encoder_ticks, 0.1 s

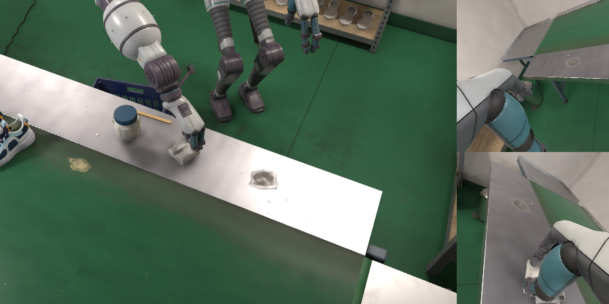R joints -22 111 40 92 98 -32 4, 803 -524 825, 5 0 -100, 97 23 5, 13, tips 22 34 153, 23 81 155, 8 54 93. L joints 138 20 -80 111 68 -99 87, 673 -118 1053, 0 0 -100, -100 0 0, 119, tips 22 14 152, 30 -130 154, 6 -130 154. Torso joints 291. Camera 1678 -797 1997, -55 25 -80, 37 93 4
1802,3306,2506,3092,3158,1686,2098,13,22,34,153,23,81,155,8,54,93,3614,2272,1135,3308,2824,923,3043,119,22,14,152,30,-130,154,6,-130,154,291

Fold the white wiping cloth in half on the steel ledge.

1795,3312,2506,3086,3163,1690,2096,0,22,48,150,24,71,152,9,54,89,3614,2271,1135,3307,2823,924,3042,119,22,14,152,30,-130,154,6,-130,154,290
